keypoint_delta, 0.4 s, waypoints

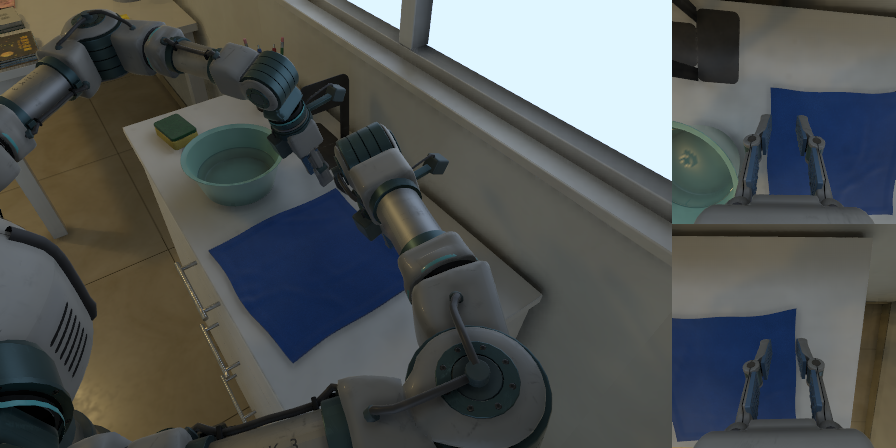R 89 558 503, 27 94 19, 58 0 -81, 32. L -46 556 690, 28 94 19, 57 0 -82, 32. Camera 1499, -2 71 70, 100 2 0

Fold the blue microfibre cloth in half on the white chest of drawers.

R523537516501498502501498502 L523535516502499501502499501
